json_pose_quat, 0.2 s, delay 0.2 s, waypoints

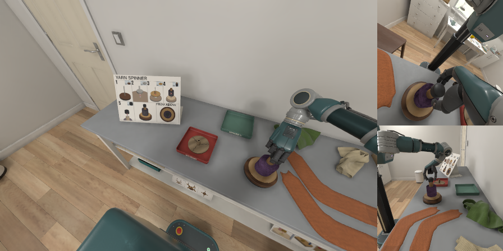R 500 -181 176, -1 -4 -100, -98 21 1, 44, tips 15 17 124, 24 76 125, 6 77 125, -10 40 66, -21 39 59. Base. Camera 125 31 634, 60 29 -75, 43 -90 0
{"arm": {"position": [0.500, -0.181, 0.176], "rotation": [0.018, 0.629, -0.777, 0.010], "gripper": 0.044, "thumb": [0.015, 0.017, 0.124], "index": [0.024, 0.076, 0.125], "middle": [0.006, 0.077, 0.125], "ring": [-0.010, 0.040, 0.066], "little": [-0.021, 0.039, 0.059]}, "base": [0.000, 0.000, 0.000]}

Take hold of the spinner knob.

{"arm": {"position": [0.499, -0.182, 0.176], "rotation": [0.019, 0.626, -0.780, 0.013], "gripper": 0.034, "thumb": [0.015, 0.022, 0.124], "index": [0.024, 0.071, 0.125], "middle": [0.006, 0.072, 0.125], "ring": [-0.010, 0.040, 0.065], "little": [-0.021, 0.039, 0.058]}, "base": [0.000, 0.000, -0.001]}
